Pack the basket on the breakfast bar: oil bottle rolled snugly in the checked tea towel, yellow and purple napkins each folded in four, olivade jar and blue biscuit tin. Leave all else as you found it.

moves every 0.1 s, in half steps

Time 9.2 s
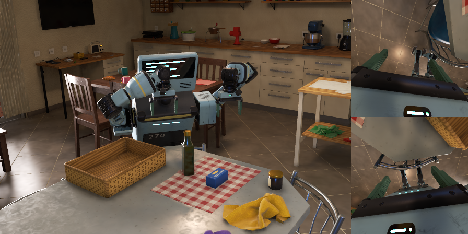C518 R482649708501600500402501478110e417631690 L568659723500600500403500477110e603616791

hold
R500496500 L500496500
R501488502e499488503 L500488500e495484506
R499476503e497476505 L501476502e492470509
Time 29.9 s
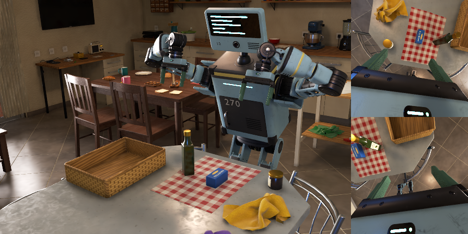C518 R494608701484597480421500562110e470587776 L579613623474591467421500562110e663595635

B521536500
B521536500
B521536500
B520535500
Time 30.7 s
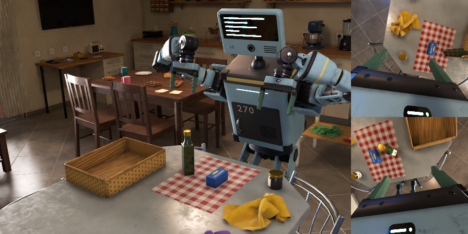C518 R506609670484597480421500562110e482587745 L591613592474591467421500562110e675595604

B510517500
B507512500
B504507500
hold
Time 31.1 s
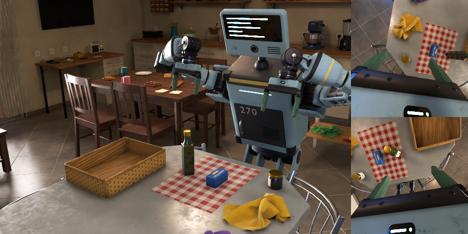C518 R508608665484597480421500562110e485587739 L594613587474591467421500562110e678595598

hold
R523516468503500497496e514482472
R547532431505500496493e526476437
R557536413507500496500e532484416
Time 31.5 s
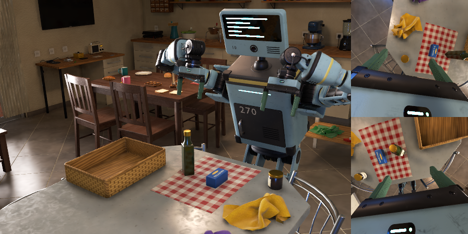C518 R515613656486597482421500562103e487585732 L593613588474591467421500562110e678595598

R555536416506500494496
R555538420506500494500
R555536420505500496496
R556538417505500494500
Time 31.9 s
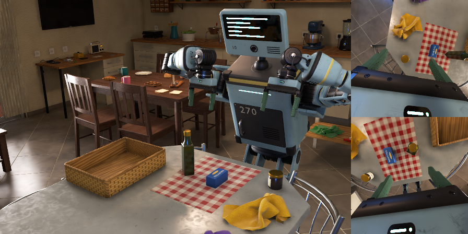C518 R527620638490599488422500562095e496585712 L593613588474591467421500562110e678595598

R556540417506500494497
R551546421506498494500e554518424
R544554425505498496497
R535566432505500496500
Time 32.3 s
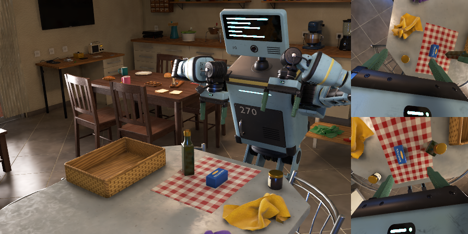C518 R537631621494600493421500562089e507590695 L593613588474591467421500562110e678596598

R527578439506500494500
R517588448505500494500
R508594458505500494495e525550465
R500598466505500496500
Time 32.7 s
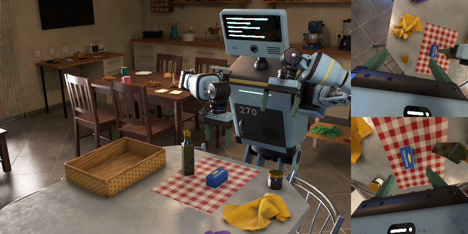C518 R540651610499600498421500562084e515601684 L593613588474591467421500562110e678596598

R497594471503500497500
R498570480501500497500
R496538489
R499514496500500500500
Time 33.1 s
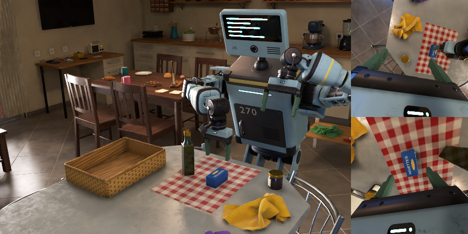C518 R540663606500600500422500562084e518610680 L593613588474591467421500562110e678596598

R500504500
hold
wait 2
R497540505
R496582508e487536504
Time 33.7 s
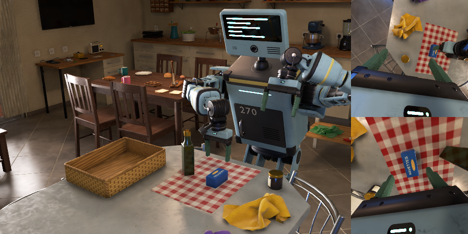C518 R539667607500600500422500562084e518612680 L593613588474591467421500562110e678596598

R496600508
R497592503
R499580503
R501558502
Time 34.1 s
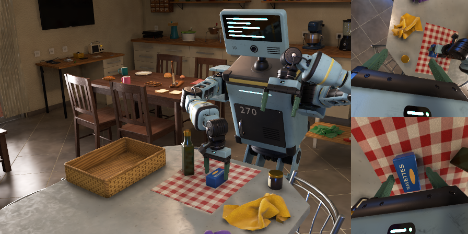C518 R539687607500600500422500562084e517622680 L593613588474591467421500562110e678596598

R503532501
hold
hold
R500498500500500500460
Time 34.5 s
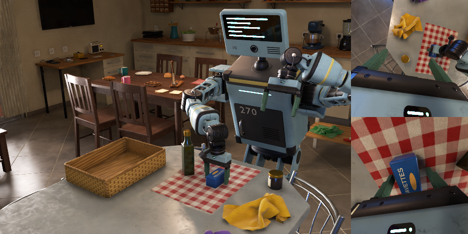C518 R539691608500600500422500562084e517625680 L593613588474591467421500562110e678596598

R500500500500500500460
R500500500500500500460
R500500500500500500460
R500500500500500500460
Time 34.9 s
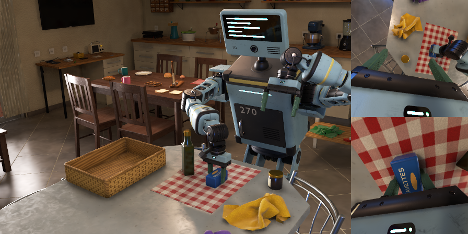C518 R539691608500600500422500562050e517625680 L593613588474591467421500562110e678596598

R498500501500500500490
R498500501500500500490
R500500500500500500490
hold
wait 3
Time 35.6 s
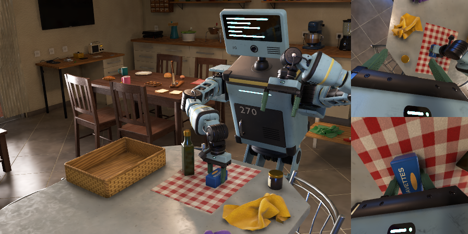C518 R539691608500600500422500562050e517625680 L593613588474591467421500562110e678596598

R499454498e498470501
R499410498e497446503
R498388501500502500500e497438505
R499392503e501444504
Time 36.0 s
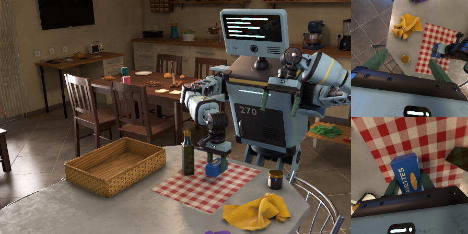C518 R539676608500600500422500563050e516616681 L593613588474591467421500562110e678595598

R494392502500506500500e502446506
R490394503500512500500e504448505
R485394507500520500500e503444510
R481398512502526499500e504448511
